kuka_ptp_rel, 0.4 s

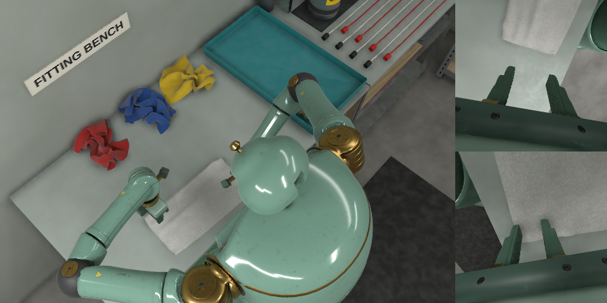R joints 72 36 -125 108 67 -62 18, 324 -155 775, 0 0 -100, 100 0 0, 30. L joints 84 39 -95 116 108 -102 20, 412 174 972, 1 0 -100, -100 0 -1, 48. Torso joints 395. Base. Camera -127 427 2330, 34 -36 -87, -73 -69 1

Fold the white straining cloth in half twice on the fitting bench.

R: PTP_REL {A1 -0.33, A2 -0.19, A3 0.02, A4 -0.46, A5 -0.22, A6 0.24, A7 -0.11}
